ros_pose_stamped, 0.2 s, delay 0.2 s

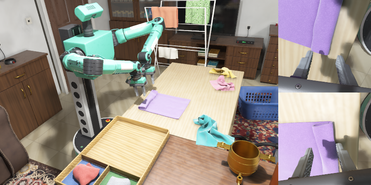R 496 -80 888, 17 1 -98, -98 -6 -18, 45. L 479 104 885, 17 1 -99, -98 -7 -17, 46. Base. Camera 1141 -1219 1668, -43 75 -51, 88 46 -7
right_pose: {position: {x: 0.4964, y: -0.0801, z: 0.8875}, orientation: {x: -0.727, y: 0.681, z: -0.059, w: 0.065}}
right_gripper: {position: 0.0455}
left_pose: {position: {x: 0.4788, y: 0.1042, z: 0.8852}, orientation: {x: -0.730, y: 0.678, z: -0.060, w: 0.062}}
left_gripper: {position: 0.0459}
base: {forward: 0.0000, left: 0.0000, turn_left: 0.000}

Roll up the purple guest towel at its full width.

right_pose: {position: {x: 0.4823, y: -0.0806, z: 0.8634}, orientation: {x: -0.716, y: 0.678, z: -0.116, w: 0.118}}
right_gripper: {position: 0.0485}
left_pose: {position: {x: 0.4709, y: 0.1033, z: 0.8625}, orientation: {x: -0.717, y: 0.679, z: -0.107, w: 0.117}}
left_gripper: {position: 0.0488}
base: {forward: -0.0001, left: 0.0000, turn_left: 0.000}
